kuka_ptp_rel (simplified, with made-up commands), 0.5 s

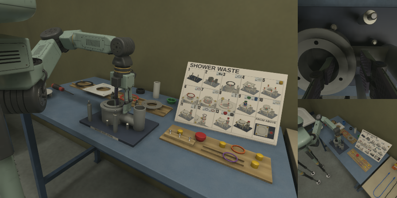R joints -45 111 72 131 63 90 -90, 521 -146 939, 1 1 -100, 1 -100 -1, 44. Torso joints 618. Base. Camera -6 -575 1252, 81 46 -37, 52 -85 7

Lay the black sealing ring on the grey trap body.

PTP_REL {A1 -1.62, A2 1.97, A3 -6.16, A4 -3.71, A5 -5.20, A6 4.52, A7 3.49}
GRIP(83.7)
